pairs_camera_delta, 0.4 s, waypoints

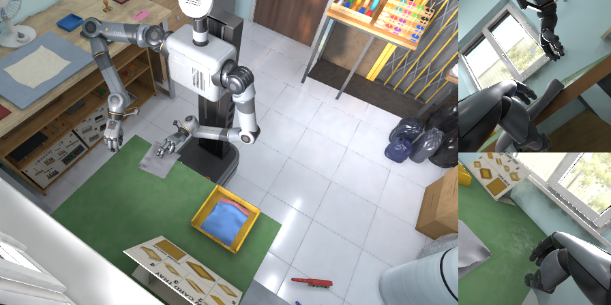R -537 -30 1363, -12 69 72, -17 70 -70, 26, tips 17 26 123, 25 68 125, 6 68 125, -13 41 67. L -337 7 1484, -45 87 19, 29 -6 95, 79, tips 17 1 123, 28 -95 125, 6 -95 125, -13 -40 67. Base. Camera 1274, 8 -53 -84

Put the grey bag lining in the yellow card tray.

R: position x=+0 y=+1 z=+0 grip=+1 thumb thumb_x=+0 thumb_y=+0 thumb_z=+0 index index_x=+0 index_y=+0 index_z=+0 middle middle_x=+0 middle_y=+0 middle_z=+0 ring ring_x=+0 ring_y=-1 ring_z=+0 | L: position x=-8 y=+4 z=-23 rotation rx=+0.4 ry=+0.2 rz=-0.1 grip=+1 thumb thumb_x=+0 thumb_y=+0 thumb_z=+0 index index_x=+0 index_y=+0 index_z=+0 middle middle_x=+0 middle_y=+0 middle_z=+0 ring ring_x=+0 ring_y=+0 ring_z=-1 | base forward=+0 left=+0 turn_left=+0.0
